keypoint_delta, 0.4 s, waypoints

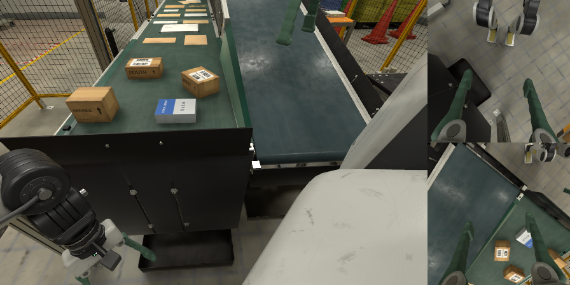R 202 130 520, 0 100 0, -66 0 -75, 124. L -208 559 106, 28 93 -25, -66 0 -75, 124. Camera 1232, 0 69 72, 100 0 0

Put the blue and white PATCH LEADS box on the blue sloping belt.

R500501500500500500500500500 L500519500502501499502499499
